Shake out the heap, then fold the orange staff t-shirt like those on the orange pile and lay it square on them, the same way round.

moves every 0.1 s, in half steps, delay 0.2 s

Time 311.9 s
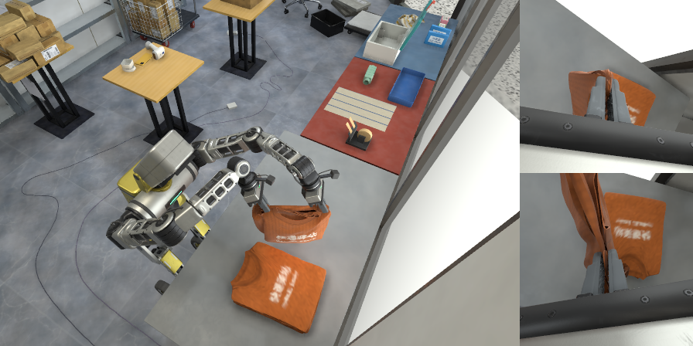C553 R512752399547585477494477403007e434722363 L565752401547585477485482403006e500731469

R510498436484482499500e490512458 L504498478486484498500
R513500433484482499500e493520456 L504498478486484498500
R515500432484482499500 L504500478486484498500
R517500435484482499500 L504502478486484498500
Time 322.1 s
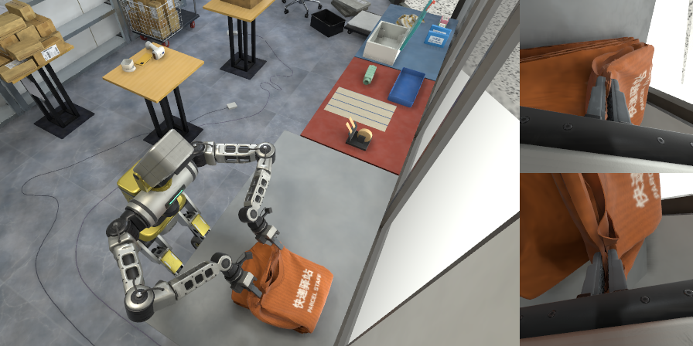C553 R503814344561573470565432466007e413755319 L526814392561573470556433450005e510764478

R480520514501500502500 L480520514
R480522513502500504500 L482522514504502503500
R481520512502500504500 L481520512504502503500e500522509
R483518511502500504500 L481520512e498532505
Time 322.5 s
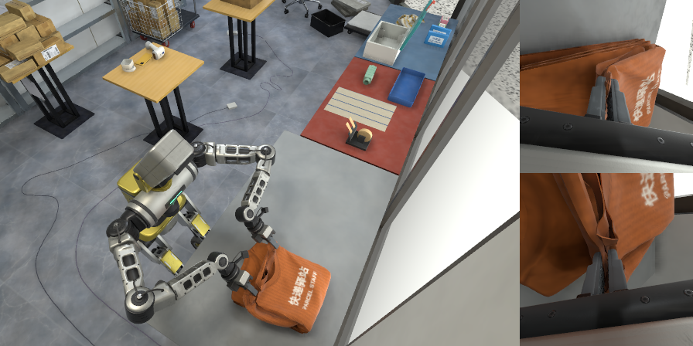C553 R499818347560575471566433466007e413757318 L521818395560575471557435449005e510768480

R485516510 L483518511502500504500e498526505
R487514509501500502500 L488514508e499508503
R489512505 L490512507e500504504
R493510504499500503500 L494508505
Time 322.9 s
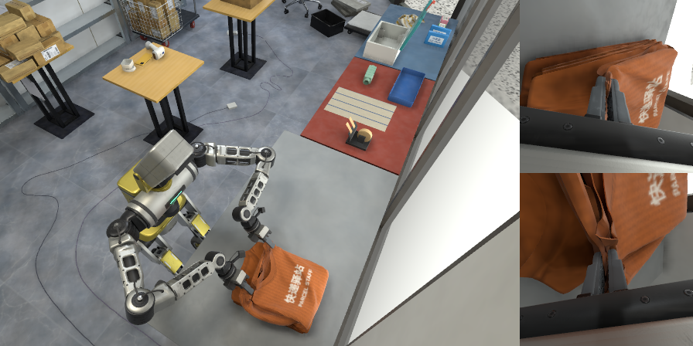C553 R495822349558576472567435465007e413759318 L518822397558576472557437448005e510773481

L496504502503500501500
R498502501501500502500
R498500501 L500500500
hold
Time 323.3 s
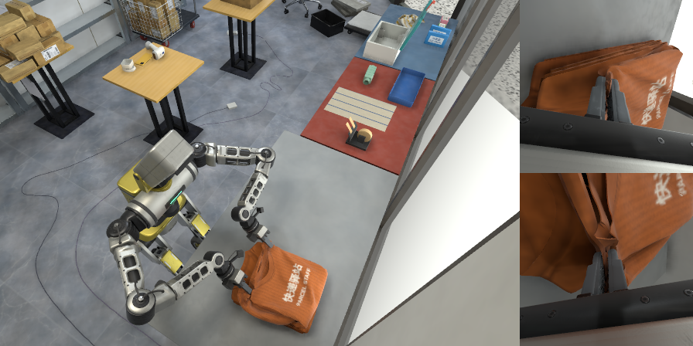C553 R494824350558577471568436465007e413759318 L517824398558577472557437447005e510774481

hold
hold
R498502501498500496500 L498502501499500498500
R498506501497500495500 L496506502497502495500
R496510500495500491500 L495508503497502490500
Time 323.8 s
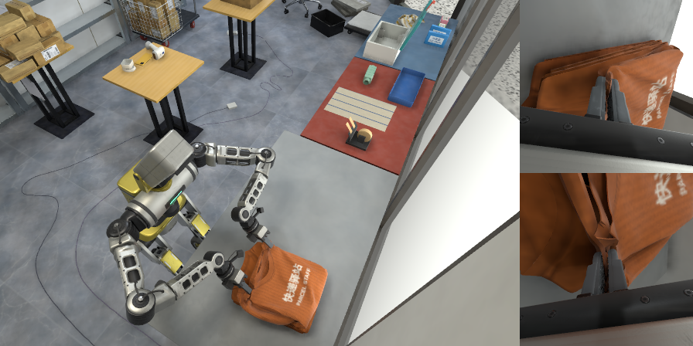C553 R494824350558576472568435465007e413760318 L517824398558576472557437447005e510774481

R494510501494500488500 L495510503495502487500
R492512502494500488500 L493512504495502485500e496532504
R493514504493500486500 L492514506496502484500e494542505
R493514504493500486500 L493512504497502486500e493540504
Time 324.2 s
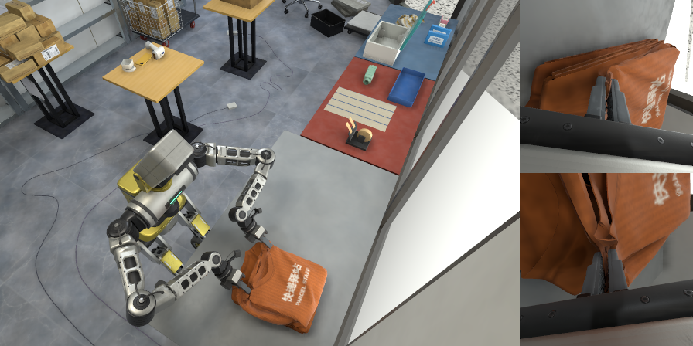C553 R493826351564570469562429468007e412763317 L516826399564570469550431448005e510778481

R495510503495500489500 L495510503496502488500e493532504
R496508502495500491500 L495508503497502490500e495522503
R496506502497500495500 L496506502498502492500
R496504502499500498500 L498504501
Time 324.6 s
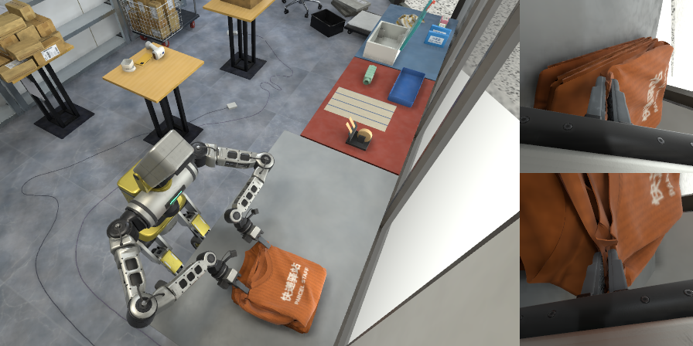C553 R492828351570562466555422471007e412767317 L514828399570562465542425450006e508785482

hold
R500502500
hold
R500502500500500500507 L500502500500500500510
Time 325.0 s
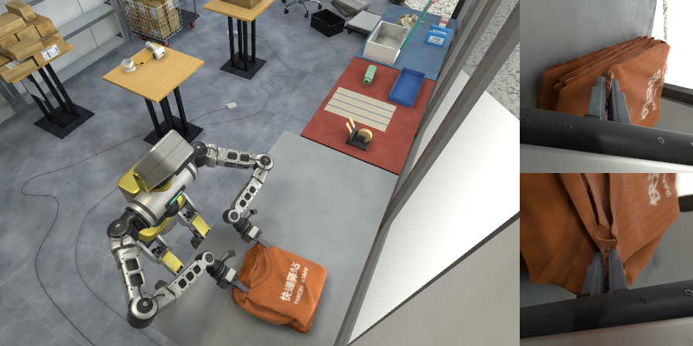C553 R491829352572560465553420472007e412768317 L514829400572560465540423450006e508786482

R500500500 L500500500500500500509
R500498500500500500519 L499500503501500502511
R499494498 L500496500
R497494499 L500492500500500500513
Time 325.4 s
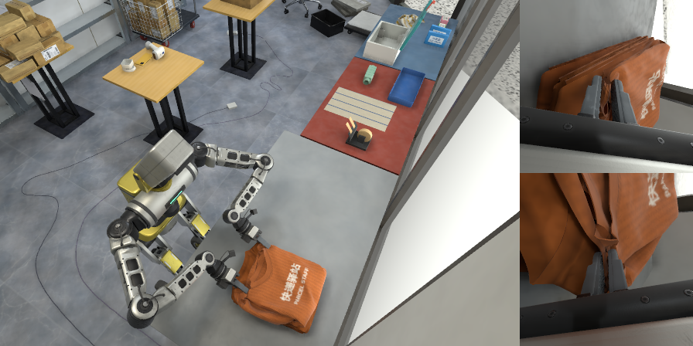C553 R491828352572560465553420472007e412768317 L514829400571560465540423450015e508786483

R493494504501500502500 L491498505503500501500
R487494509502500504500 L484496508504500503500
R477494512504500507500 L474494511505502506500
R471492514505502509504 L471490513506502508503
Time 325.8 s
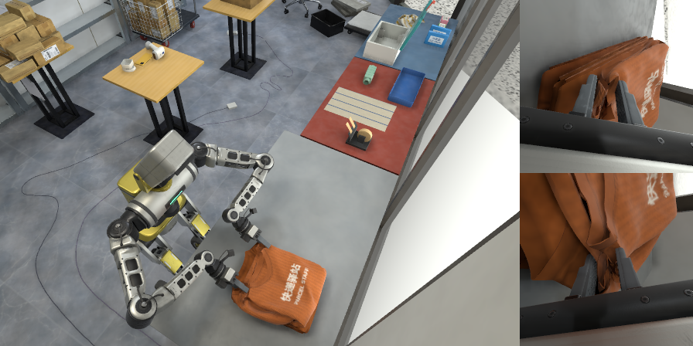C553 R490827352571561466554421472026e411767317 L512827401571561465540424449028e508785482

R471488514505502509500e496480497 L471486514506502508500e500498500
R473486514505500511500 L473486514507502510500e502492499
R478486509506500512500 L479486511509502513500e504484498
R485484505510502515500 L485484505512504514500e505478497
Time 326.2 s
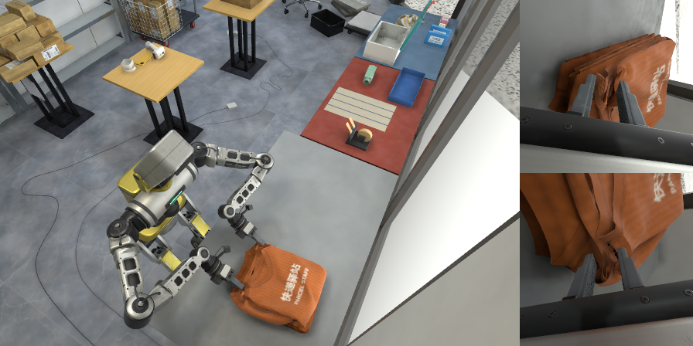C553 R483825356566568468560426469030e410763316 L506825404566568468545430444031e508784482

R491482505512504519500 L491480505514506515500
R493478504512506519503 L493478504515508517503
R493478504513506516500 L495478503514508518500
R495480503512504514500 L495480503512506514500
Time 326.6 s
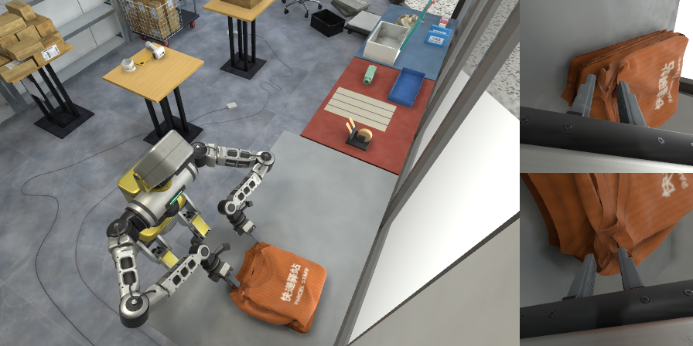C553 R480821357556578472568437461032e408758316 L503821405556578472549442435034e509779482

R497484504508502512500 L496484502510504511500
R499488503506502508500 L497488499506504508500
hold
R500498500501500502500
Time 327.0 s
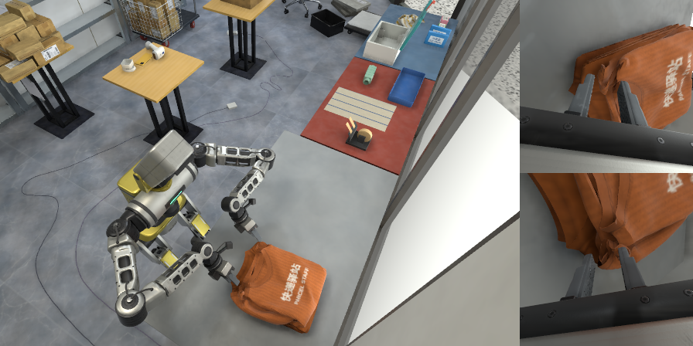C553 R480817357548584477572446455033e408755316 L502817405548585476552451429034e510776482

hold
hold
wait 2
R499502498
hold
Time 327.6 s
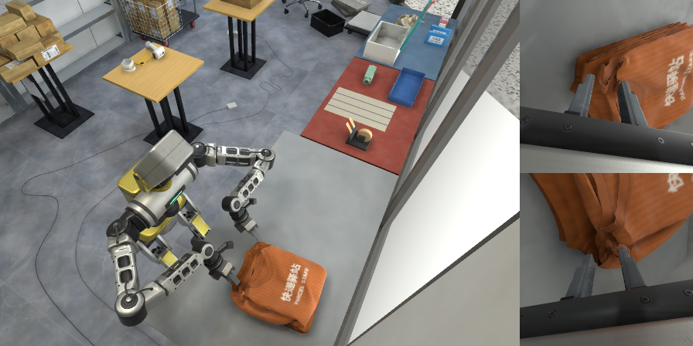C553 R480817357548585477572447455033e408755316 L502817405547585476552452429034e510776482

hold
R500502500
hold
hold
R504498498503506501500 L504498498503502501500
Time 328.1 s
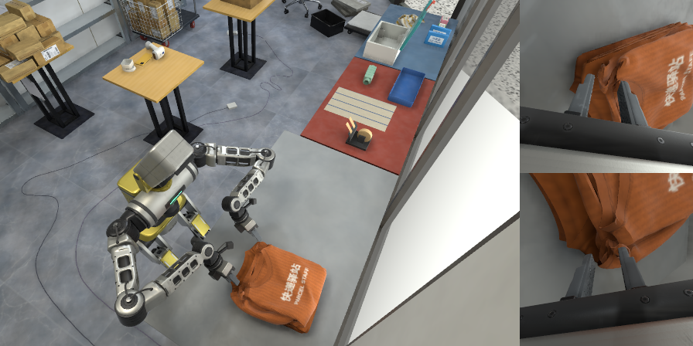C553 R480817357548585477572447455033e407755316 L502817405547585476552452429034e510776482

R505496497505510502500 L508496498505508502500
R507494496509516500500 L509494495507512501500
R509492495512520501503 L511494495510516502503
R511490495514524502500 L514492493511518504500
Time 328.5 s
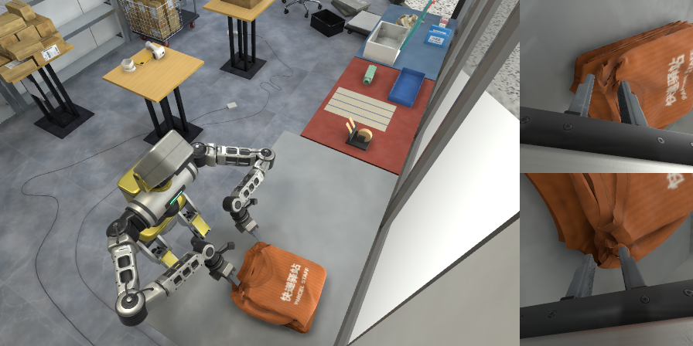C553 R480817357546586477570449450033e408755317 L503816405546586477549454426034e510775482

R512490494514526502500 L515492495513520504503
R514490493514528502500 L515492495513522504500
R514492493516528501503 L514492493513522503500
R512492494516526501500e506496504 L514494493513520503500
